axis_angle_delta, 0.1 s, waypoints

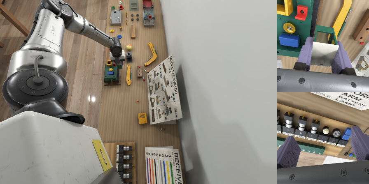R 60 -239 210, -2 -1 -100, 2 -100 1, 94. L 325 578 167, 0 0 -100, 91 -43 0, 35. Base. Head 61 69. Camera 187 49 937, 18 31 -93, 87 -49 0

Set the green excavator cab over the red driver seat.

right position: 0.0 0.0 0.1; rotation: 0.19 -0.89 0.42 0.1
left position: -2.5 5.2 0.5; rotation: 0.13 0.08 -0.99 1.5; gripper: 2.4
head: -0.1 0.0
